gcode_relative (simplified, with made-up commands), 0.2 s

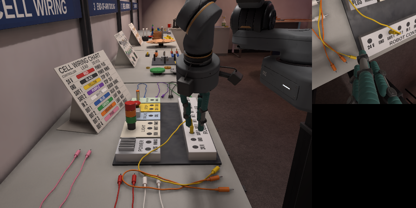R 368 62 172, -7 -32 -94, 44 -86 26, 28. Base. Camera 474 678 475, 1 -93 -37, -100 0 -2

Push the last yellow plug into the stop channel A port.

G91 G1 X-14.6 Y14.1 Z-26.9 A-4.6 B5.8 C-2.3 S27.8
